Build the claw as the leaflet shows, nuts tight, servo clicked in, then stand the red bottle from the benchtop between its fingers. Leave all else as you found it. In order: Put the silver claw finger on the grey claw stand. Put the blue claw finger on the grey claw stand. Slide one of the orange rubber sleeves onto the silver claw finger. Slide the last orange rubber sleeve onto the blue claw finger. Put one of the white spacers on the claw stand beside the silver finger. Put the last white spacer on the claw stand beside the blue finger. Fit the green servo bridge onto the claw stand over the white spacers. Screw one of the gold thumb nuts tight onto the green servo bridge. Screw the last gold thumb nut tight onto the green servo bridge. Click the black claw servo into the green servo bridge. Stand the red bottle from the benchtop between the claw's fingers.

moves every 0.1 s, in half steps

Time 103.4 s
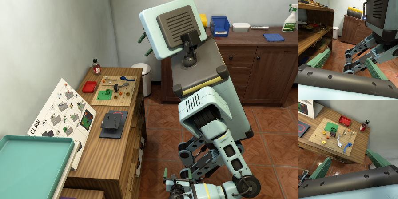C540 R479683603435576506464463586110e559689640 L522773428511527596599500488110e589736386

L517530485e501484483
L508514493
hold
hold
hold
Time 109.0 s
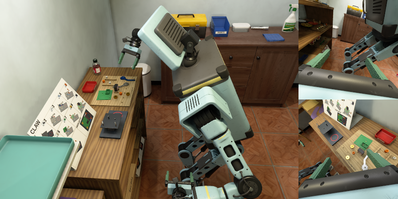C540 R451698574457573446422501563110e537687639 L523776426512527596599499488110e590734384

R479510492494498500500e491488499
R477512495496498499500e489486499
R479514499496498499500e491484499
R480512502496500499500e491486499
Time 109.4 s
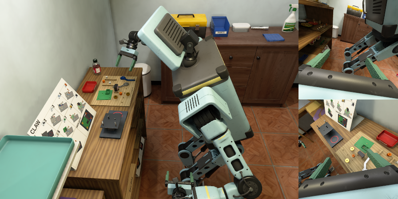C540 R447700573459571443421504562110e535684639 L523776426512527596599499488110e590734384

R480512504e491484499
R479516507498502501500e496486499
R480512509496502501500e496482499
R478514511498502501500e498484501
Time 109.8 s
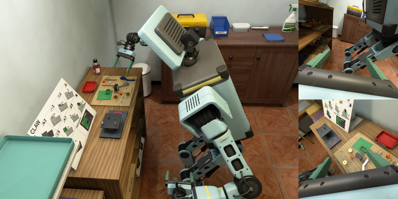C540 R442703574458569441422505562110e533681638 L523775426511527596599500488110e590734384

R480514515498504501500e498486501
R482510516498506501500e503484501
R483512518500506500500e498484501
R482512521501506502500e503486501
